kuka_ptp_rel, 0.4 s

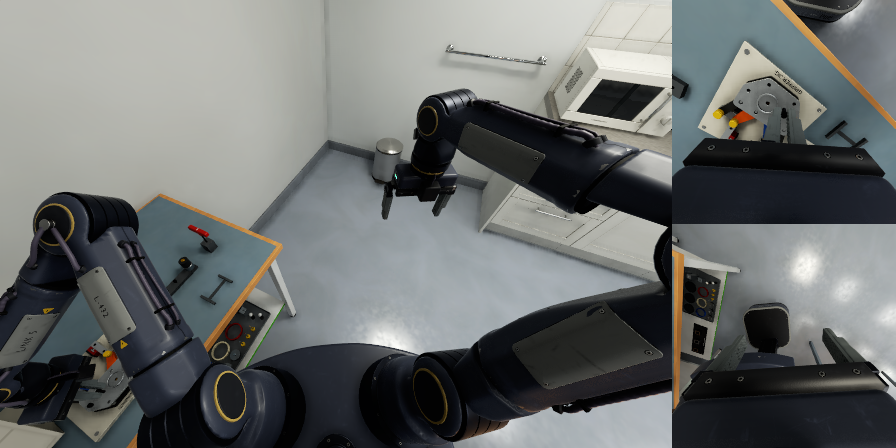R joints -4 7 13 97 -21 83 20, 394 -206 370, 0 0 -100, 0 -100 0, 110. L joints 20 51 -86 112 68 58 142, 134 557 94, 0 0 -100, -100 -7 0, 8. Torso joints 586. Base. Camera 48 -5 774, 62 -5 -78, -8 -100 0

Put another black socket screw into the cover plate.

L: PTP_REL {A1 4.03, A2 2.03, A3 2.90, A4 0.76, A5 4.37, A6 -1.68, A7 5.13}
L: GRIP(0.4)
